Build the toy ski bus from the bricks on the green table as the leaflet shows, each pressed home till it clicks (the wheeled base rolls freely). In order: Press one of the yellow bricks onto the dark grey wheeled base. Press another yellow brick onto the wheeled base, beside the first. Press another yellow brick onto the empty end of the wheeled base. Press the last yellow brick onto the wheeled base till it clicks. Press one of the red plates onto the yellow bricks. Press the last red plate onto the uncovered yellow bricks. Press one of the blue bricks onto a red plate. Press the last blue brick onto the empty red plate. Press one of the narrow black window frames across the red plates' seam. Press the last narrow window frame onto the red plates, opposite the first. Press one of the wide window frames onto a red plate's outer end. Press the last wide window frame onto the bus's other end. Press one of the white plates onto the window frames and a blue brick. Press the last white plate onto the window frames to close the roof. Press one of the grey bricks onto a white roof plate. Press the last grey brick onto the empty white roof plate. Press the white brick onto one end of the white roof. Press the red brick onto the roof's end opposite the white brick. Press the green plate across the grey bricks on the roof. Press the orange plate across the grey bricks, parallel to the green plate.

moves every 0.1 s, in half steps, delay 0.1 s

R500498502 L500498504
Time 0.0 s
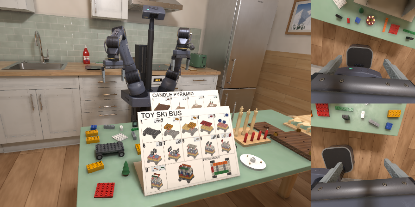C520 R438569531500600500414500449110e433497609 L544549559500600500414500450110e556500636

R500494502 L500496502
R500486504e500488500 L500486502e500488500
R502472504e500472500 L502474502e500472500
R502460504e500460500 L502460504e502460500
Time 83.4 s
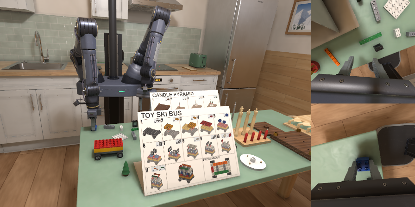C520 R417630489500600500481500598031e414493495 L497604510499600500400499509049e511470533

R500490500 L611498547500470498500
R500480500 L609500545500484498500
R498468500 L611498549500492498500
R498464502 L613498551
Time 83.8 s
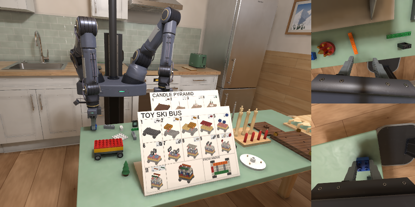C520 R418628489500600499481501598031e413491496 L519604519499600500401499489049e521470543

R498476502 L613498549
L613498547
L615500549
L617504551
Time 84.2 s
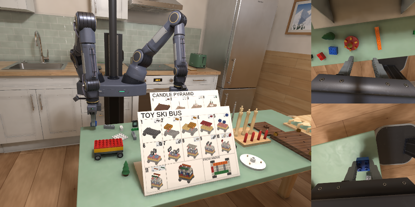C520 R418623489500600499481500598031e411487498 L547603530500600500401500488049e534473561

L613520543
L603538531
L562556510
L526568493
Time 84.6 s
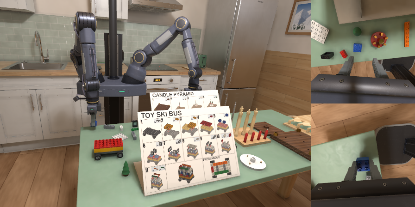C520 R418623489500600499481501598031e411487498 L570609538500600500401500488049e545484565

L504560490
L498542494
L496522498
hold
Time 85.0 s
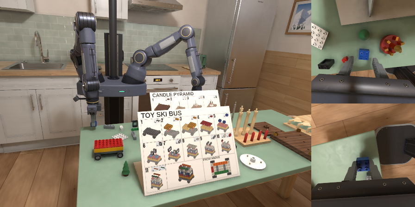C520 R418623489500600499481500598031e411487498 L571621537500600500401500488049e549491561

L498498500500500500500
hold
hold
L498478504500500500540
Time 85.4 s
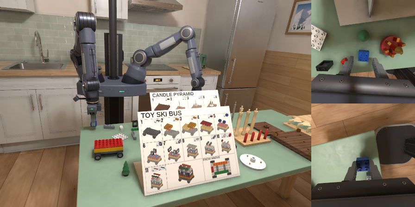C520 R418623489500600499481500598031e411487498 L571622536500600500401500488049e549491561

L498454504500500500540
L496428502500500500540
L494410498500500500540e463442533
L496398500500500500529
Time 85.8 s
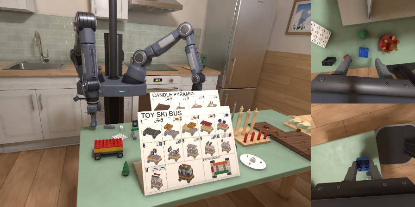C520 R418623489500600499481500598031e411487498 L571610537500600500401500488078e543482566

L498394504
L498402506
L498420504
L500442502
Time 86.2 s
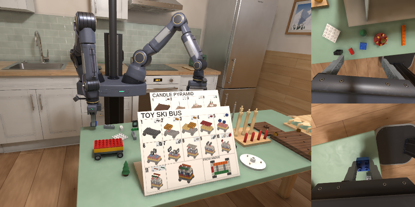C520 R418623489500600499481500598031e411487498 L571589537500600500401500488100e533470572

L500460500
L498478500
hold
hold
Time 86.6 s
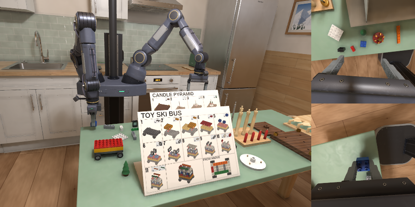C520 R418623489500600499481500598031e411487498 L571582537500600500401500488100e530468573

hold
R500476494e480480507 L498496500500500500460
R505452480500498500500e466462517 L498500500500500500460
R521438453e464460519 L496544498500500498460
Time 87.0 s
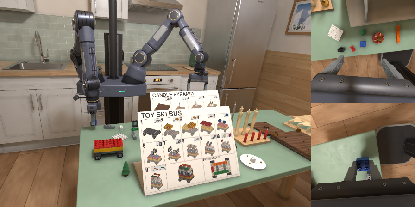C520 R418618487500600499481501598031e408483500 L571582537499600500401499488094e530468573

R538438427502496500500e470474511 L496596498500500498460
R550452405e482498492 L496620498498500500470
R553468391500496500500 L496622500
R551480387 L494606502
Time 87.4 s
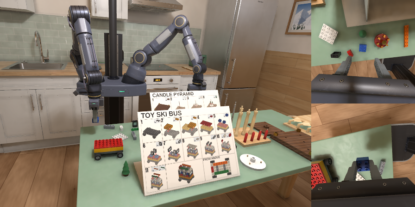C520 R427608471500600500479499598031e404480500 L571602536500600500401500488060e539476568

R549484387500496498500 L492590502
R547490389500496498500 L496564502
R549498391498496498500 L498544502
R547510401498496498500 L498522502
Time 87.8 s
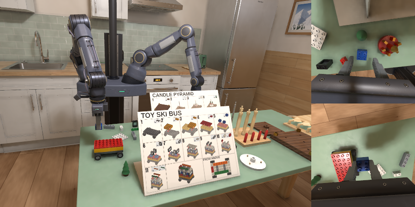C520 R440606443500600501475499597031e407494491 L570621536500600500401500488050e549491561

R540520417 L498506500
R523530451
R508532484
R500520498 L498498502500502500500
